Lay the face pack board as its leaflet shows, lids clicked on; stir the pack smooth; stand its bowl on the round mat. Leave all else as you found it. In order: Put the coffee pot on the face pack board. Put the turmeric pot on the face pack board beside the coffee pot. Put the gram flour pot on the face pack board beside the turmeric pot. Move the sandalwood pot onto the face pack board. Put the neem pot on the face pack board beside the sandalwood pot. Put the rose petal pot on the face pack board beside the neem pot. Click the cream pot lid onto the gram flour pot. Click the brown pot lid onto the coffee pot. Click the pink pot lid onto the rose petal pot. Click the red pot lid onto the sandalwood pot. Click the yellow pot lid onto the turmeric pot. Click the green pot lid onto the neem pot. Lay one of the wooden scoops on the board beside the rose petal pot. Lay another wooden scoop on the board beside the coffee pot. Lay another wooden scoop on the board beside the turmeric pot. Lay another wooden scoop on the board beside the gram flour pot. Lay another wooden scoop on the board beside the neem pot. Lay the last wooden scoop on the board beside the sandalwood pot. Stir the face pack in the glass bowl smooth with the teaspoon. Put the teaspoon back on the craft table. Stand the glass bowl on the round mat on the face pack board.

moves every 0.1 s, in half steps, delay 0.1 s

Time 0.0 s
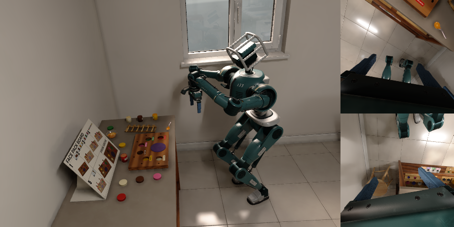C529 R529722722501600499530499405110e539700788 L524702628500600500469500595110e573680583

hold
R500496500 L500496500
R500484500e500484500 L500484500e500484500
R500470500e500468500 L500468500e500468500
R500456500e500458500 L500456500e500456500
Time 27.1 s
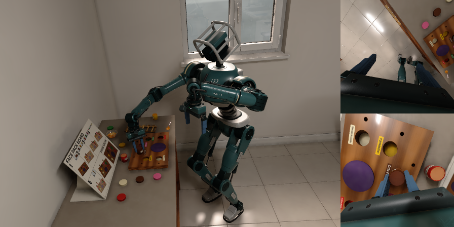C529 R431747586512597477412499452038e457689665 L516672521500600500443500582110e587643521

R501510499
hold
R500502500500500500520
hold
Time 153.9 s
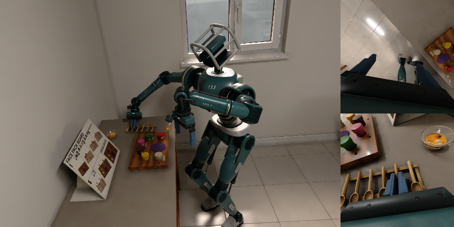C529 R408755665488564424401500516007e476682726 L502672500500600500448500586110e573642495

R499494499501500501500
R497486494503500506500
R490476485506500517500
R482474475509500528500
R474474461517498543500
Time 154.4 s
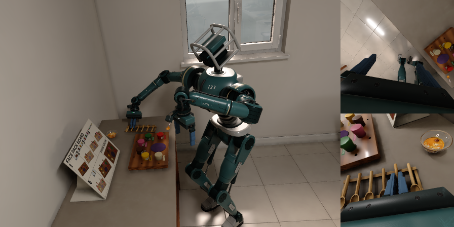C529 R407752664484565425401494516007e476680727 L502672500500600500448500586110e573642495

R469474451522496552500
R473478453525496546500
R478484462523498536500
R482488469522498529500e490492493
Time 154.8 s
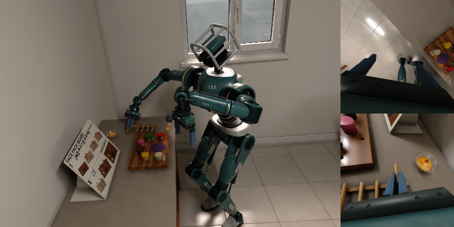C529 R402747655465567434408462510007e476677728 L502672500500600500448500586110e573642495

R484490471522496529500e487494490
R488490469523496528500e484496488
R495492470525496523500
R494490472526498522500
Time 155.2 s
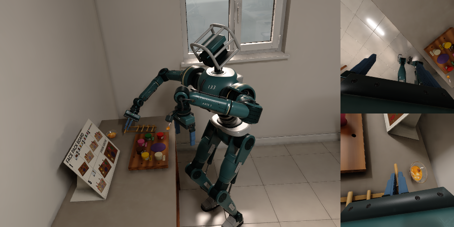C529 R399745649452568444418443500007e474676726 L502672500500600500448500586110e573642495

R494492475527498521500
R496490469533496523500
R505486455549494527500
R510482443560492530500
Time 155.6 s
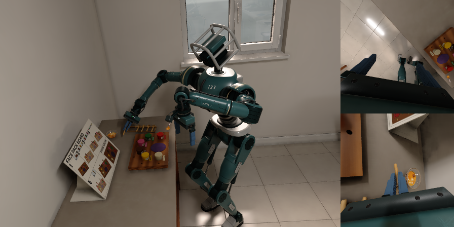C529 R398744643443570456428432485007e471679722 L502672500500600500448500586110e573642495

R517482439567490525500
R526484441570490517500
R536488448571490507500
R548490455571488498500e451514401
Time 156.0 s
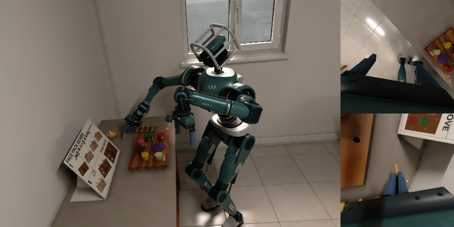C529 R401740631433572484442435450007e462687709 L502672500500600500448501586110e573642495

R560492463569488491500
R564496467565488484500
R564504470556488479500e470488407
R556510476546490478500e473470419
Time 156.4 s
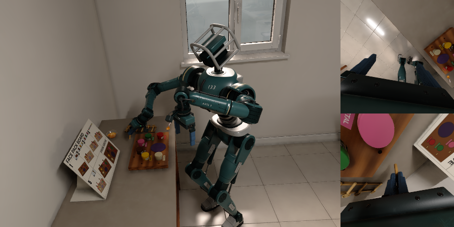C529 R413738623436575514446469421007e453690688 L502672500500600500448501586110e573642495

R539512485534492482500e482472438
R527514489521496487500e489482459
R513514495510498493500e494486478
R504510498e497492489
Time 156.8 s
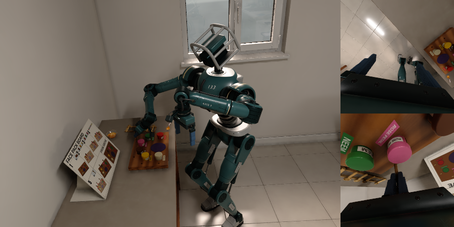C529 R421740619444577530449497414007e449685675 L502672500500600500448500586110e573642495

hold
hold
hold
hold
R500502500e499494499
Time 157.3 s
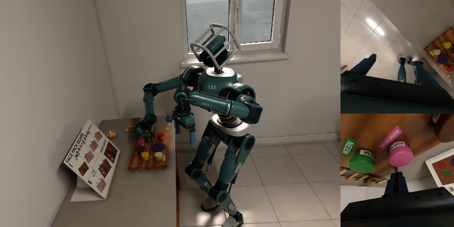C529 R422741619445577531450499414007e449684674 L502672500500600500448500586110e573642495

R497504500e497488497
R497508500e497488494
R499510501e498494496
R500510500e498496496
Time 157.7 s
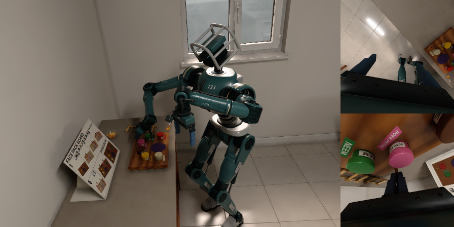C529 R422742619445577531450499414007e448682673 L502672500500600500448500586110e573642495

R501512501e500502497
R501512501
R500512500
R499512501
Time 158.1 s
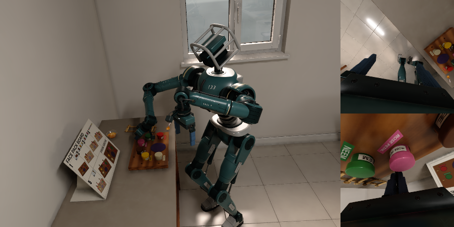C529 R422744619444577531450499414007e448682673 L502672500500600500448500586110e573642495

R499512501
R501510501
R501508501
hold
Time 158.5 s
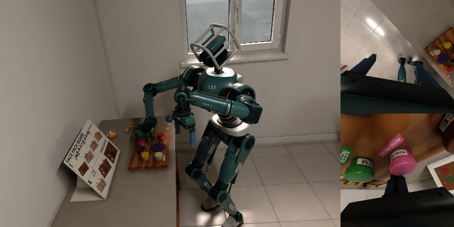C529 R422747619445577531450499414007e449683672 L502672500500600500448500586110e573642495

R499502501501500499514
R499502501501500499512
hold
hold
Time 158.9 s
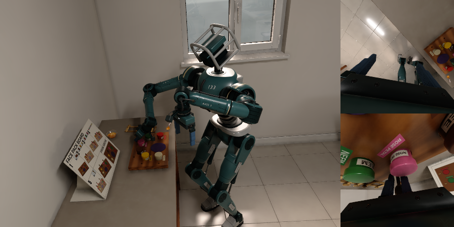C529 R422747619445577532450499414019e449683672 L502672500500600500448500586110e573642495

hold
hold
hold
hold
R510488496
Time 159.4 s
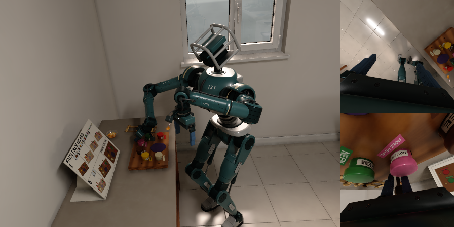C529 R422747619445577532450500414019e449683672 L502672500500600500448500586110e573642495

R520474491
R536450479e494476483
R546432472499502501500e489448471
R539428468494502503500e489430465
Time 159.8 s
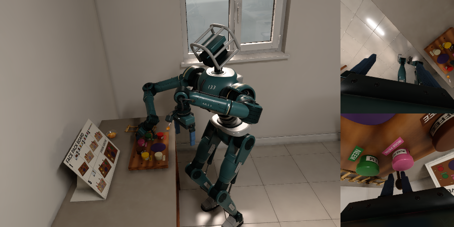C529 R427740616445577531450499413019e448681671 L502672500500600500448500586110e573642495

R515436473487504507500e492432479
R471458481475508515500e496454510
R430478489461510521500e500482544
R397490495450512521500
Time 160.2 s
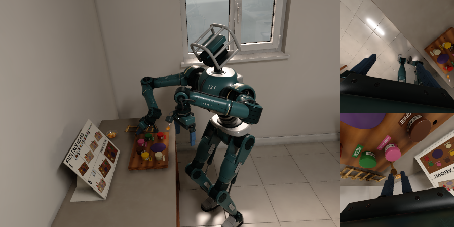C529 R426729611440576523447484417019e446668667 L503672500500600500448500586110e573642495

R384498497442512517500
R380502501438512513500
R386506510436510506500
R400512529436510500500
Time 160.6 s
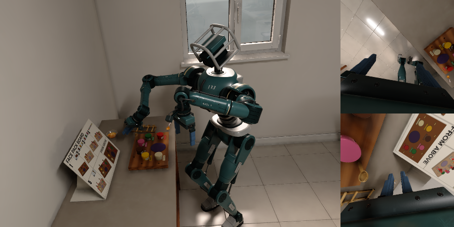C529 R403729610433574498444447436019e448670681 L502672500500600500448500586110e573642495

R413516550435508493500
R427522568436508486500
R437526581437508482500
R456526577444508477500
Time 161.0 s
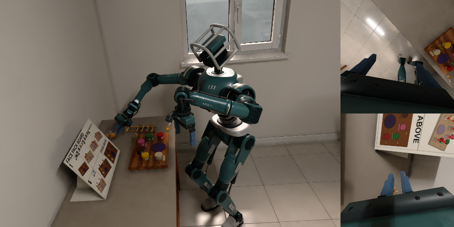C529 R386733621437571469436430469019e453674699 L502672500500600500448500586110e573642495

R472520570453506474500
R485518565460504473500e529512542
R503520569463506470500e534522543
R520524572462506464500e536524543
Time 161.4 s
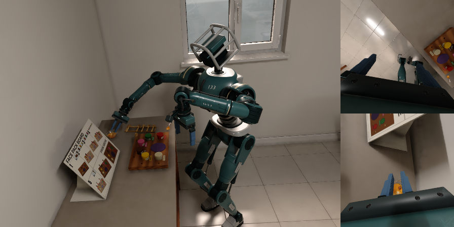C529 R381737635448569449422437494019e460675710 L502672500500600500448500586110e573642495

R536524576462504458500e538520542
R549528585462504450500e538516539
R554528591465504444500
R553526589469504443500
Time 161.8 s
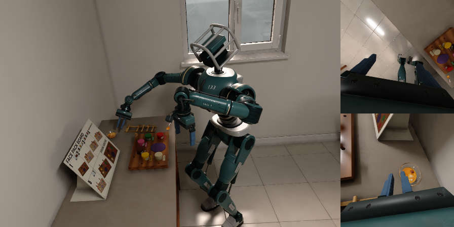C529 R389743652468567433407466511019e468680719 L502672500500600500448500586110e573642495

R543518568478502451500
R531512546486500465500
R516506524494498480500
R507504510
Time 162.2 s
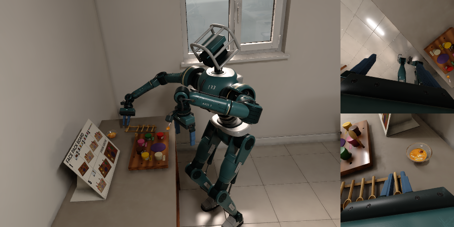C529 R397746666487564424401497515019e470681721 L502672500500600500448500586110e573642495

R501502501500500497500
hold
hold
R503504500
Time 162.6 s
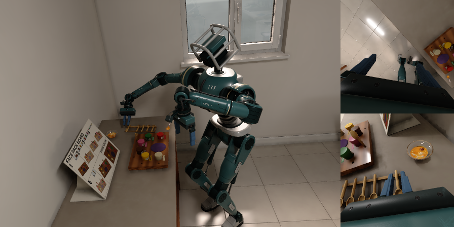C529 R397746666488564424401500515019e470681721 L502672500500600500448500586110e573642495

R504512501
R509524503500502500500
R511534503
R509534503
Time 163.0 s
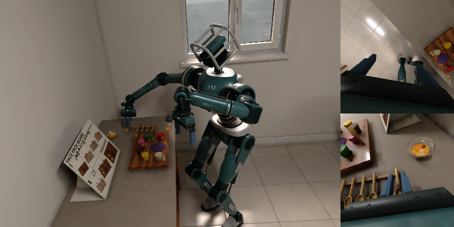C529 R398749667488564424401500516019e470682721 L502672500500600500448500586110e573642495

R503526503
R501514501
hold
R500500500
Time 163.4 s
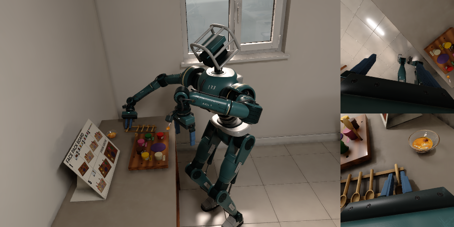C529 R399754667487564424401500516019e470684720 L502672500500600500448500586110e573642495

R500500500500502500480
hold
R500500500
hold
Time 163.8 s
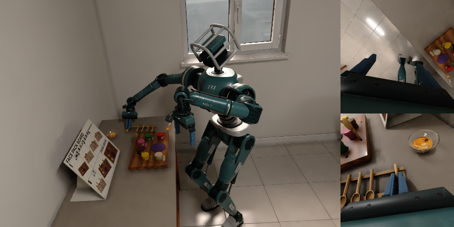C529 R399754667487563424401500517008e471684720 L502672500500600500448500586110e573642495

hold
hold
R498488496503498503500
R497474486503498508500
R488458463508500524500
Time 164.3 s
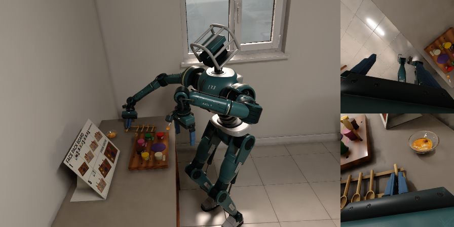C529 R399752666486564424401498516007e471684721 L502672500500600500448500586110e573642495

R480452440514500538500
R473450419524496550500
R474456411528496555500
R477460417528496549500e480476486
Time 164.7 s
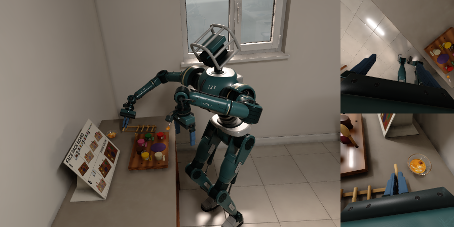C529 R395743653469567432406469512007e472678723 L502672500500600500448500586110e573642495

R483466431526496539500
R483470442526496533500
R492480439530496529500
R496482438532496528500
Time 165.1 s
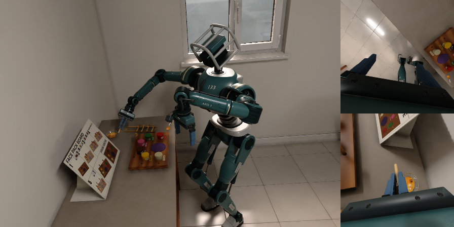C529 R391737639452568444418443501007e468675720 L502672500500600500448501586110e573642495

R500482434535496528500
R505484425542496529500e459510442
R516484411552494530500
R523484400557492527500
